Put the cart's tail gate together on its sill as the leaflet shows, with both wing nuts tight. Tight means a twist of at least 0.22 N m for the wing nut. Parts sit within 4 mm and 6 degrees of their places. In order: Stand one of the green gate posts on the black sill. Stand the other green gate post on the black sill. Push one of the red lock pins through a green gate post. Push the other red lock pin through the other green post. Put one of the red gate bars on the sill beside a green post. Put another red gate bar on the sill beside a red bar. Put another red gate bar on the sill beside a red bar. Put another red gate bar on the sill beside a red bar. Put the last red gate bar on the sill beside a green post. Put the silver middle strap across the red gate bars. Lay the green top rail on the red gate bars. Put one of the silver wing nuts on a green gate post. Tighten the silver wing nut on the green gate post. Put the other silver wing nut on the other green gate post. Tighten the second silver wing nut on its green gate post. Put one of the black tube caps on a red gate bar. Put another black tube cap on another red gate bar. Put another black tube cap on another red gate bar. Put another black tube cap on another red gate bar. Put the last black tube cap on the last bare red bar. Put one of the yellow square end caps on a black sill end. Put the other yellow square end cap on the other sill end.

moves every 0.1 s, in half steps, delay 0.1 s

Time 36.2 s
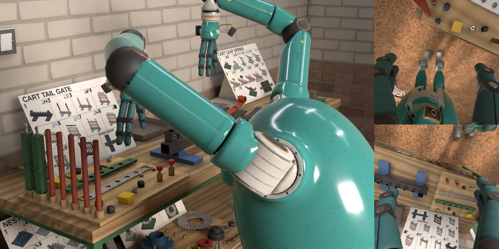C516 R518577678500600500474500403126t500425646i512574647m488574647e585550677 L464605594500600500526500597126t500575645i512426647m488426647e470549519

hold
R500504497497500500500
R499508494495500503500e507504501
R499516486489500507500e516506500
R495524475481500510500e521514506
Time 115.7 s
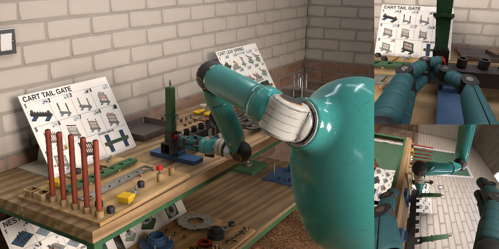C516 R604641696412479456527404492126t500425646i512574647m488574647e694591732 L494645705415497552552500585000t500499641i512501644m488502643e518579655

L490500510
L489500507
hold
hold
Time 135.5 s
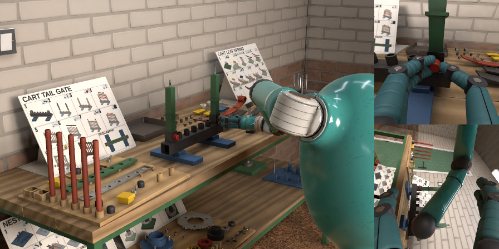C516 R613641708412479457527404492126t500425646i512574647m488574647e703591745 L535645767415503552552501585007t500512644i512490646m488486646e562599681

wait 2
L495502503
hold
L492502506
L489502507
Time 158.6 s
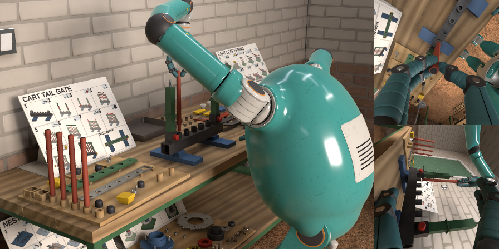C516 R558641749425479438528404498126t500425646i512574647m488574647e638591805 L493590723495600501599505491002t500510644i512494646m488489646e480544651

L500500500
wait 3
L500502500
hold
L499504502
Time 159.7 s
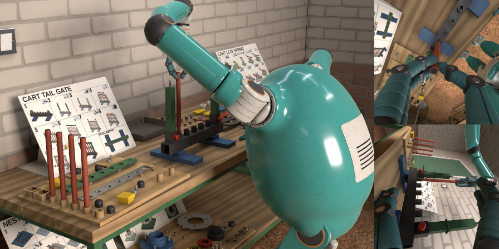C516 R558641749425479438528404498126t500425646i512574647m488574647e638591805 L492591723495600501599505491002t500510644i512494646m488489646e480544651

L500508500
L501508498
L498510499
L498508499
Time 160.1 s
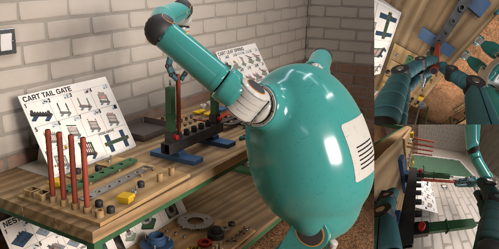C516 R558641749425479438528404498126t500425646i512574647m488574647e637591805 L492593723495600501599505491002t500510644i512494646m488489646e480544650

L500508500
L500508500
L500506500
L500506500
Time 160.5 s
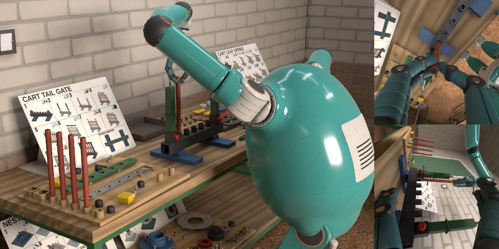C516 R558641749425479438528404498126t500425646i512574647m488574647e637591805 L492595723495600501599505491002t500510644i512494646m488489646e479545650

L500504500
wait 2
L500500500t500482491i500508497m500519491
L500504500
L500508500
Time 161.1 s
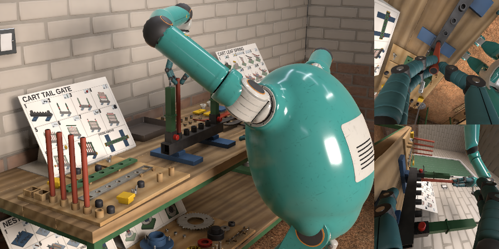C516 R558641749425479438528404498126t500425646i512574647m488574647e637591805 L492596723495600501599505491002t500510644i512494646m488489646e479545650

L500512500
hold
hold
hold
hold
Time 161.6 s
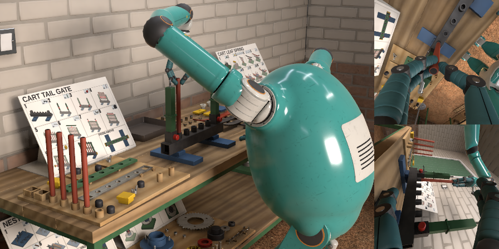C516 R558641749425479438528404498126t500425646i512574647m488574647e637591805 L492597723495600501599505491001t500510644i512494646m488489646e479545650

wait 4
L499500502500500500500
hold
hold
hold
L500500500
hold
hold
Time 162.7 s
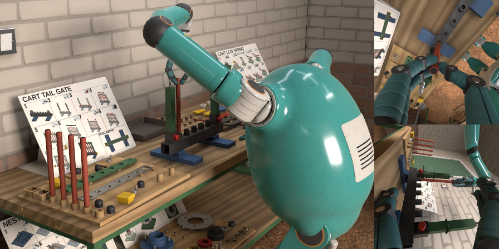C516 R558641749425479438528404498126t500425646i512574647m488574647e637591805 L492596724495600501599505491001t500510644i512494646m488489646e479545650

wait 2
Lt500491496i500504499m500510496
Lt500500499i500501500m500501500
Lt500502500i500498500m500499500
Lt500502500i500497500m500497500
Lt500503500i500495500m500496500
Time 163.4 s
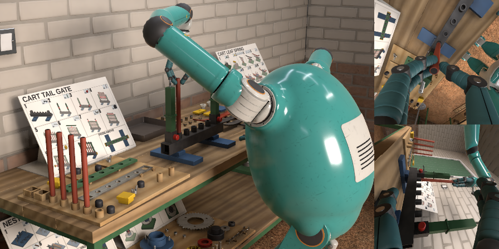C516 R558641749425479438528404498126t500425646i512574647m488574647e637591805 L492596724495600501599505491005t500513645i512493646m488487646e479545650

Lt500508500i500487500m500493499
Lt500511500i500485500m500491499
Lt500507500i500490500m500494500
Lt500503501m500498501
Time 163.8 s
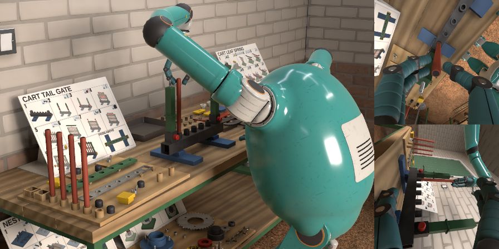C516 R558641749425479438528404498126t500425646i512574647m488574647e637591805 L492596724495600501599505491024t500521645i512481646m488479646e479545650

hold
hold
hold
Li500500501
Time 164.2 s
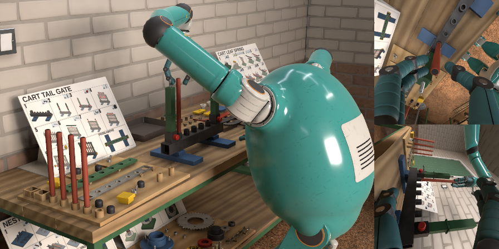C516 R558641749425479438528404498126t500425646i512574647m488574647e637591805 L492596724495600501599505491026t500522646i512479646m488479647e479545650

hold
hold
hold
hold
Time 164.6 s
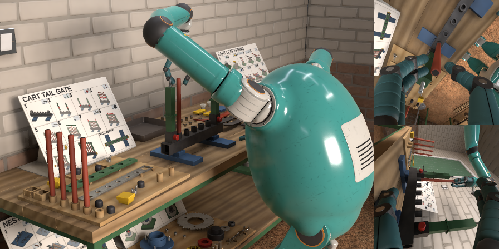C516 R558641749425479438528404498126t500425646i512574647m488574647e637591805 L492596724495600501599505491026t500522646i512479647m488479647e479545650

L501498498
L501486498
L500472497
L497464495498498499500
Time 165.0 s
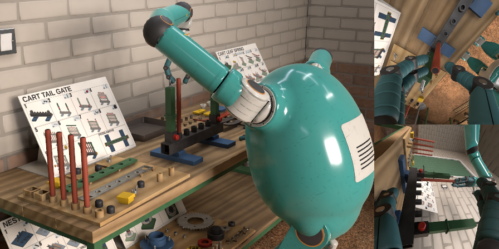C516 R558641749425479438528404498126t500425646i512574647m488574647e637591805 L492594723495600501599505491026t500522646i512479647m488479647e479545650

L493462489498496499500t500501500m500499500
L487472474500492500500
L480482458500488500500i500499500
L474492437500482497500
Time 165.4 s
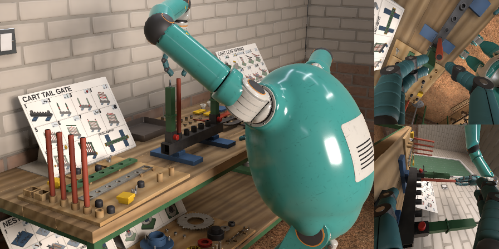C516 R558641749425479438528404498126t500425646i512574647m488574647e637591805 L490587719495600501600505495027t500523646i512479647m488478647e480543648

L468498422500478497500t500501500m500499500e489504422
L464502411498474499500
L464502408498474499500t500501500i500499500m500499500
L462502410500474497500
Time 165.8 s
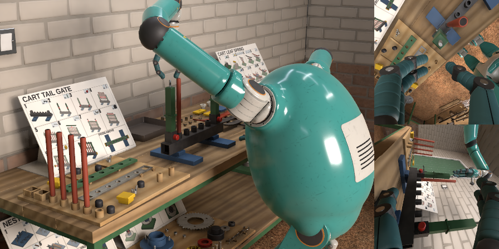C516 R558641749425479437528404498126t500425646i512574647m488574647e637591805 L483587702497600500599503512029t500524646i512478647m488477647e477544632

L461502412500474497500t500501500i500499500m500499500e501520416
L458504412498472499500
L457504413498474499500
L454504411500474497500
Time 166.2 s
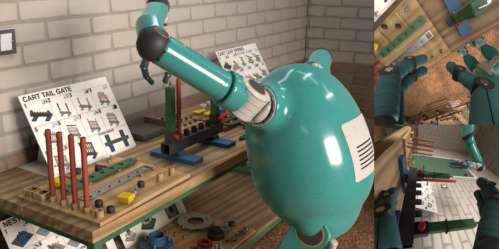C516 R558641749425479438528404498126t500425646i512574647m488574647e637591805 L474588682498600500595502532031t500525646i512477647m488477647e477549613

L451504408500474497500
L451504411498476499500
L456506418498480499500
L457508423500482500500
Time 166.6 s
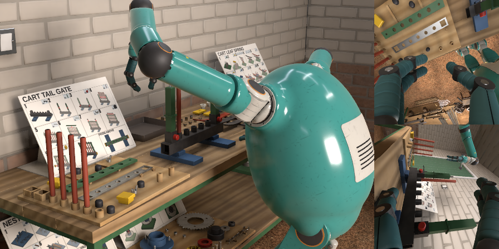C516 R558641749425479438528404498126t500425646i512574647m488574647e637591805 L464589663500600500587500549031t500525646i512477647m488476647e479557597

L457512426499482502500
L458514425497482500500
L461514424497484500500
L468512438500488500500
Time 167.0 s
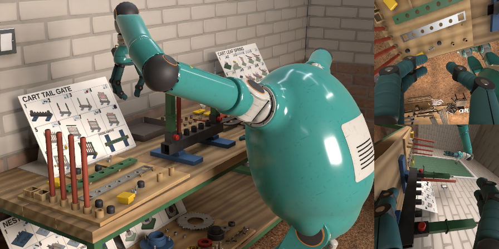C516 R558641749425479438528404498126t500425646i512574647m488574647e637591805 L455591646500600499580500560031t500525646i512477647m488476647e483564587

L475508451500490500500
L479506460499492502500
L481506464499492502500
L484506472500494500500
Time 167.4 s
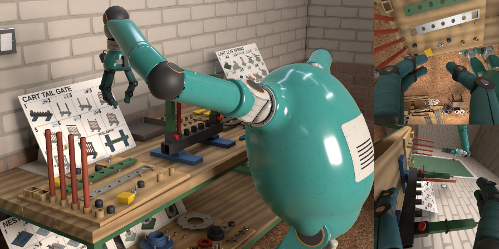C516 R558641749425479438528404498126t500425646i512574647m488574647e637591805 L449593635500600500575500566031t500525646i512477647m488476647e486568581

L488506483500496500500
L495504493
hold
hold
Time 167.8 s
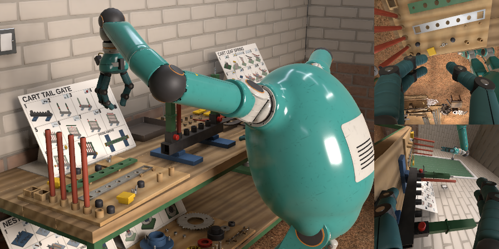C516 R558641749425479438528404498126t500425646i512574647m488574647e637591805 L448594632500600500573500568031t500525646i512477647m488476647e488569579

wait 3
R500502500 L500502500
R500504500e494500501 L499504502e503492497
Re489498501 Le507480495
Re484494500 Le512466492
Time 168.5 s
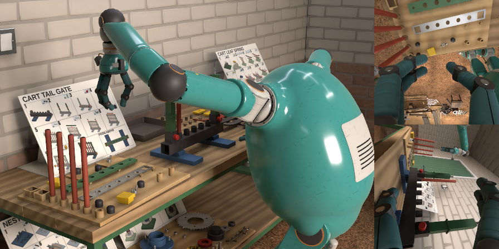C516 R558641749425479437528404498126t500425646i512574647m488574647e637591805 L447594632500600500573500568031t500525646i512477647m488476647e488569579

R500502500498500499500e483492499 L500504500e515458491
Re484492495 Le518452491
Re486492491 L500502500e516452493
R500502500e490492490 Le514456496
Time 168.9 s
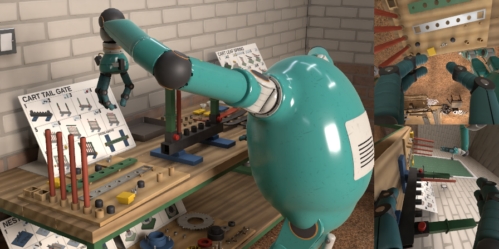C516 R558641749425479437528404499126t500425646i512574647m488574647e634589805 L448594632500600500573500568031t500525646i512477647m488476647e491560577

R500500500 L500500500e513466497
L500498500
L500500500
hold
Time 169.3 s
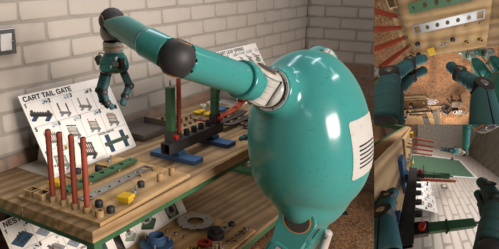C516 R558641749425479438528404499126t500425646i512574647m488574647e632588803 L448594632501600499573500568031t500525646i512477647m488476647e493553576

R500496500502500501500
hold
hold
L495500491500498500500
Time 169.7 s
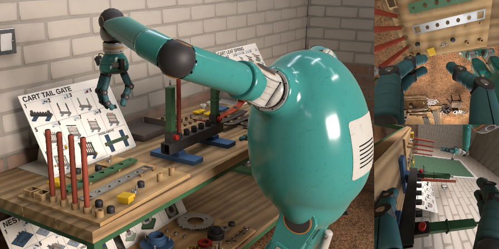C516 R558641749425479437528404499126t500425646i512574647m488574647e632588803 L448594632500600500573500568031t500525646i512477647m488476647e493554576

L488504480500496500500
L481512464500492500500
L475516451500488500500
L470520439502486501500
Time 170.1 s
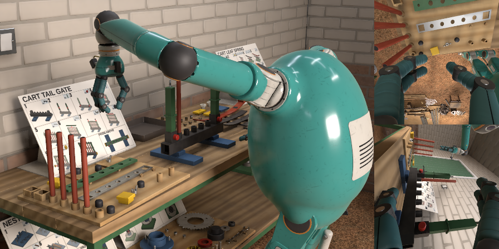C516 R558641749425479437528404499126t500425646i512574647m488574647e633588803 L444596626501600500570500571031t500525646i512477647m488476647e494555575

L463520431502484501500
L463520431500484500500
L465516435499486502500
L468514441499490502500
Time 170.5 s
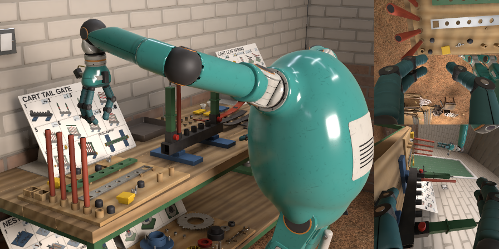C516 R558641749425479437528404498126t500425646i512574647m488574647e633588803 L437600612501600500561499579031t500525646i512477647m488476647e497557571

L472510449500494500500
L476508460
L480508471499498502500
L484510479
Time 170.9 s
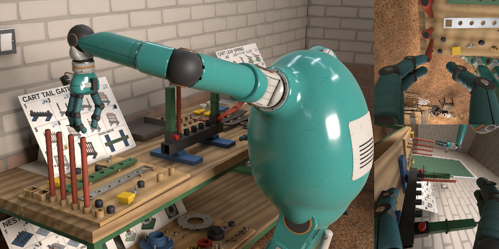C516 R558641749425479437528404498126t500425646i512574647m488574647e633588803 L431603602501600500558499581031t500525646i512477647m488476647e497558570

L489510486
L495508493
L498506499
hold
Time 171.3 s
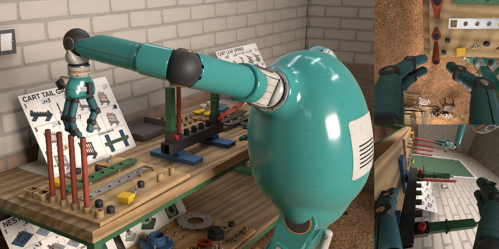C516 R558641749425479437528404498126t500425646i512574647m488574647e633588803 L429605599500600500558500582031t500525646i512477647m488476647e497558571

hold
hold
L500504500
L498510499t500499500i500501500m500501500
L498516499
